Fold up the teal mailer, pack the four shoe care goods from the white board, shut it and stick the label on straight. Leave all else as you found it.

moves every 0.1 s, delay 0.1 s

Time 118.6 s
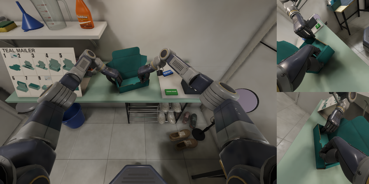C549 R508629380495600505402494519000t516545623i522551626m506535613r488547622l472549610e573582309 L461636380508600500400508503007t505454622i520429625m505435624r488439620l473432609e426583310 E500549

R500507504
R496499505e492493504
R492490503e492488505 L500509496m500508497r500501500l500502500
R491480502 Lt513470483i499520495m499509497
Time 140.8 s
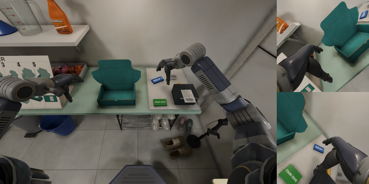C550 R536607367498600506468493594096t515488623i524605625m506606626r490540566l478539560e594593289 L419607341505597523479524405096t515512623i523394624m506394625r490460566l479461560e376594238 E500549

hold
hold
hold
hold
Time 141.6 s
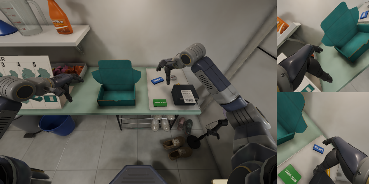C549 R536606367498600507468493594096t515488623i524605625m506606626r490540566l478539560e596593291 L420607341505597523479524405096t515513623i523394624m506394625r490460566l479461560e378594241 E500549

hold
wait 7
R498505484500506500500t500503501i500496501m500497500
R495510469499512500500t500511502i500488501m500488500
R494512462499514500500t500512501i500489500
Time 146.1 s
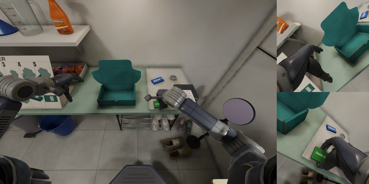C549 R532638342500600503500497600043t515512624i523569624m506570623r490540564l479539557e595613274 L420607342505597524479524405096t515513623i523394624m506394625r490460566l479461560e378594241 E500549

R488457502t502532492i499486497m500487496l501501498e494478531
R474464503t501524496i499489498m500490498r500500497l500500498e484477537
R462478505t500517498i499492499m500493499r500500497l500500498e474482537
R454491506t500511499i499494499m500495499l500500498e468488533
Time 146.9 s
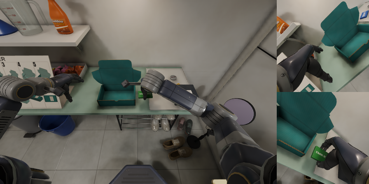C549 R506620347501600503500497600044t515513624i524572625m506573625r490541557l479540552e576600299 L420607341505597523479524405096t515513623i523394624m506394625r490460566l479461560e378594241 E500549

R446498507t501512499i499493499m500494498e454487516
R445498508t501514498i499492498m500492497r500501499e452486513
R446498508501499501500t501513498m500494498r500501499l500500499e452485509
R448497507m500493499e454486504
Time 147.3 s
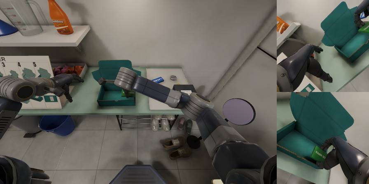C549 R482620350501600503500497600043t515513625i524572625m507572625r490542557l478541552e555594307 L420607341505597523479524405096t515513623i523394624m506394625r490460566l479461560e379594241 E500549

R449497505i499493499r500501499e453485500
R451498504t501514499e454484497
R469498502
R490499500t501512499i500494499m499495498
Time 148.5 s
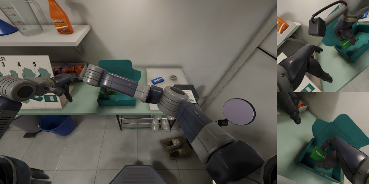C549 R456619353500600504499496600044t515513624i523572625m506572625r490543557l479541552e532586307 L420607341505597523479524405096t515513623i523394624m506394625r490460566l479461560e379594241 E500549

Rt501515498
hold
R501501499t500513499i500494499m500494498
R501513500t500511499i500495499m500495499
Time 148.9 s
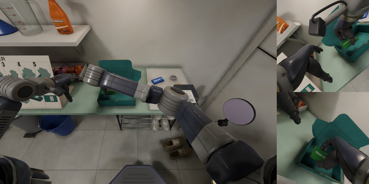C549 R456619353500600504499496600043t515513624i523572626m506571625r490543556l478541551e532586307 L420607341505597523479524405096t515513623i523394624m506394625r490460566l479461560e379594241 E500549

R500528500t500508500i500495499m500499500
R500534500500499500500t501506500i500496499r500500501l500500501
R500532500t501505500i499497499m500501500r500499502l500500502
R501527500t501505499r500499503l501499503
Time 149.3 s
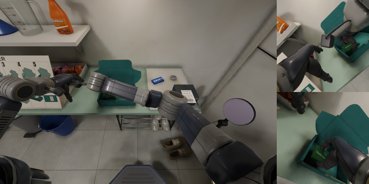C549 R456628354500600504499496600042t514514625i524572626m507570624r490543556l478541551e533591305 L420607341505597523479524405096t515513623i523394624m506394625r490460566l479461560e379594241 E500549

R502523499t501504500m500502501r500499503l501499503e501507497
R502514499t501504500i500497500m500498500r500499503l501499503
Rt500506500m500499501
Rt501511499i500497500m500497501r499500500l500500499
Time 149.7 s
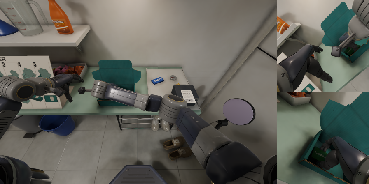C549 R456638355500600505498495600041t515514625i523570625m506571624r490541560l479540555e533595304 L420607342505597524479524405096t515513623i523394624m506394625r490460566l479461560e378594241 E500549

Rt500510499m500498501r500501498
Rt501508499i500499500m500499501
Rt500506499
Rt500502500r500500501
Rt500499500i500501500m500501500l500500501
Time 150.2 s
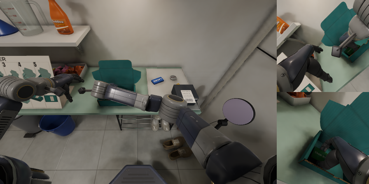C549 R456637355500600506498494600041t515514625i523569625m506570624r490542559l479540554e533595305 L420607342505597524479524405096t515513623i523394624m506394625r490460566l479461560e378594241 E500549

Rt500498500i500502500m500502500
Rt500497500i500504500m500504501
Rt500497500i500506501m500506502
Rt500494500i500514501m500513502r500500502l500500502
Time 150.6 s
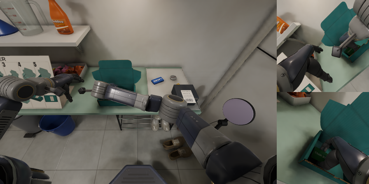C549 R456638355500600506498494600045t515511625i523571625m506571623r490542560l478540555e533595304 L420607342505597523479524405096t515513623i523394624m506394625r490460566l479461560e379594241 E500549

Rt501494500r500498503
Ri500508500r500498503
Rt501494500r500499503l500500502
R501500497t501494500
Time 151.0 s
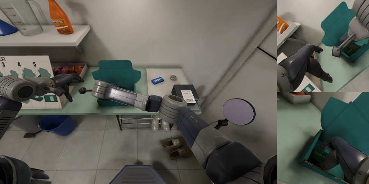C549 R456639354500600504498496600058t515510624i523583626m506583625r490541563l478540556e533595304 L420607342505597523479524405096t515513623i523394624m506394625r490460566l479461560e379594241 E500549

R500483498m500500501r500500502
R501462498l501500501
R510454498t500504500r500500501
R523462498500499500500t499506500
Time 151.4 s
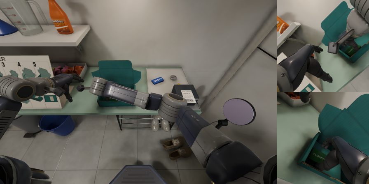C549 R456634354500600504498496600065t516504624i523584625m506584625r490540565l478540558e533592305 L420607341505597523479524405096t515513623i523394624m506394625r490460566l479461560e379594240 E500549

R539479498500498500500l500499501e535499508
R551493498500497500500
R556499498499497500500
R556498499499497500500
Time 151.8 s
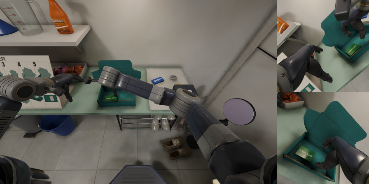C549 R472621353500600504495496600060t515509624i523584625m506584626r490540566l479539559e548592308 L420607341505597523479524405096t515513623i523394624m506394625r490460566l479461560e379594241 E500549

R556498499500496500500e549510490
R556499498500496499500e550509486
R556500498499497499500e547510482
R555501498499497500500e544511478
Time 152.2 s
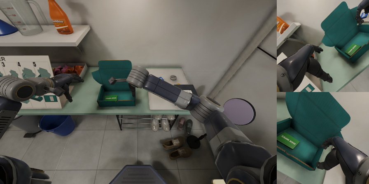C549 R496620353500600504490496599059t515509625i523584625m506584626r490540566l478539559e570598303 L420607341505597523479524405096t515513623i523394624m506394625r490460566l479461560e378594241 E500549

R554501499500497500500e542510474
R554501501500497500500e538508472
R552500509500495500500e533504474
R549500519500493500500e527500480
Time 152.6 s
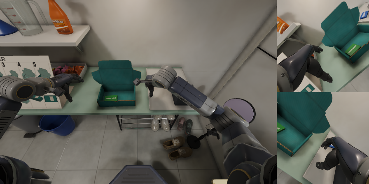C549 R516621352499600504486496599059t515509625i523584625m506584626r490540566l478539559e588602291 L420607341505597523479524405096t515513623i523394624m506394625r490460566l479461560e378594240 E500549

R536502533499491500500e515494493
R522503545500489500500e501488508
R510503551501489500500e492484518
R504503553501489500500
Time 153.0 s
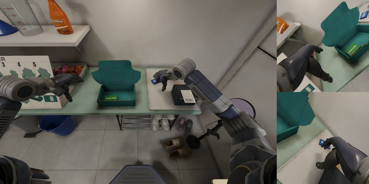C549 R535622366499600503472497596059t515509625i523584625m506584626r490540566l478539559e595600288 L420607342505597523479524405096t515513623i523394624m506394625r490460566l479461560e378594241 E500549

R501503553501489500500
R500502550501489500500
R499501532501493500500
hold
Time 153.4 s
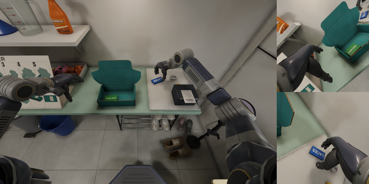C549 R537623389498600502456497590059t515509625i523584625m506584626r490540566l478539559e587592298 L420607341505597523479524405096t515513623i523394624m506394625r490460566l479461560e378594240 E500549

R499499500
hold
hold
hold
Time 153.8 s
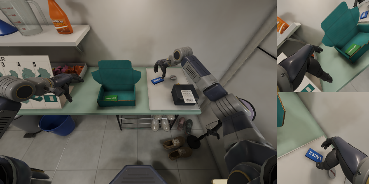C549 R537623392498600503455496589059t515509625i523584625m506584626r490540566l478539559e585590300 L420607341505597523479524405096t515513623i523394624m506394625r490460566l479461560e378594240 E500549

R498518500500502500500t500497500i501503500m500504500
R497534501500503500500
R498538500500502500500e494514496
R500530500e497509496
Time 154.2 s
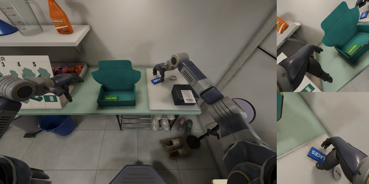C549 R536631392498600503457497590063t515508625i524586626m506586626r490540566l478539559e583594299 L420607341505597523479524405096t515513623i523394624m506394625r490460566l479461560e378594241 E500549

R501517499
R501507498
hold
R502507499500501500500t502500500
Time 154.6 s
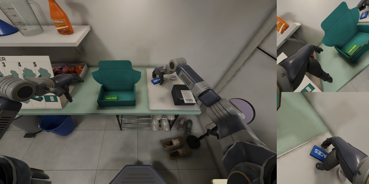C549 R536638393499600503457497590066t514506624i524587625m506588626r490540566l478539559e582596299 L420607342505597524479524405096t515513623i523394624m506394625r490460566l479461560e379594241 E500549

hold
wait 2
Rt501506501i500496500m500496500
Rt501513501i500488500m500488500
Rm500488500
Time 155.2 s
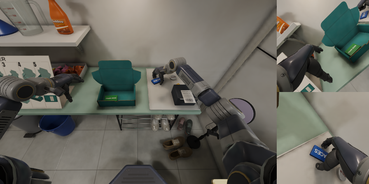C549 R536638393499600503458497591065t515506624i524586625m506587626r490540566l478539559e582596299 L420607342505597523479524405096t515513623i523394624m506394625r490460566l479461560e378594241 E500549

Ri500489500m500488500
Rm500494500
hold
Rt500503499i499498499m500498499
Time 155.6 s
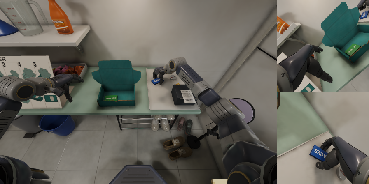C549 R536638393499600502458498591049t515509625i524573626m506573626r490540566l478539559e582596300 L420607342505597524479524405096t515513623i523394624m506394625r490460566l479461560e378594241 E500549

Rt501516498i499492498m500492497r500501498l501500498
Rt502530495i498486497m499486495r500500497l501500497
Rt503542490i498483495m499483493
Rt504542490i498485496m499486495r500500497l501500497
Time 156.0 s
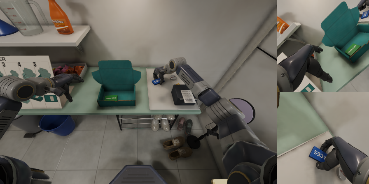C549 R536638393499600502458498591041t515509624i523565624m506565623r490541564l479539558e582596300 L420607342505597524479524405096t515513623i523394624m506394625r490460566l479461560e378594241 E500549

Rt503537492i499488497m500489497r500500497
Rt503533493i499489497m500491498l500500498
Rt502527495i500492498m500493498r500500497l500500498
Rt501520497i500496499m500496499l500500498
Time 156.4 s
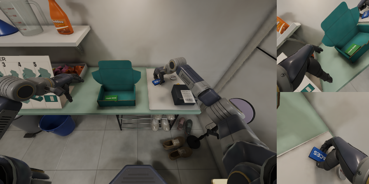C549 R536638393499600502458498591036t515512624i523562624m506563623r491540561l479539555e582596300 L420607342505597524479524405096t515513623i523394624m506394625r490460566l479461560e378594242 E500549

Rt501516499i500498500m500498500r500500497l500501498
Rt500512499i500499500m500499500r499501498l500501498
Rt500510499i499500500m500501500
R500505499t500508500i500501500r499502500l500501500
R500491498t500507500m500501500r500501501l500500501
R499473497t501508500r500501502l500500502
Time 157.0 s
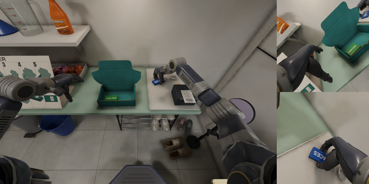C549 R536638393499600502458498591039t514510624i523564625m506565624r490541558l479540552e582596299 L420607342505597523479524405096t515513623i523394624m506394625r490460566l479461560e378594241 E500549

R497459489501502501500i500498500m500498500r500500502
R495459478501504500500
R493471466501507500500e516498492
R491486457500509500500t501504500i500498499m500498499l501500501
